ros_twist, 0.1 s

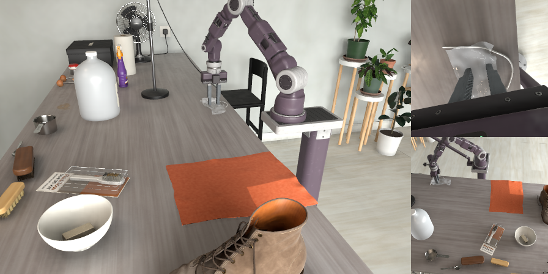R 294 -375 13, 0 0 -100, -100 -3 0, 28. Camera 631 966 510, -19 -88 -44, -98 22 0

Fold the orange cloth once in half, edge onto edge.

twist: {linear: {x: 0.000, y: 0.000, z: 0.000}, angular: {x: 0.00, y: 0.00, z: 0.00}}
gripper: {position: 0.028}
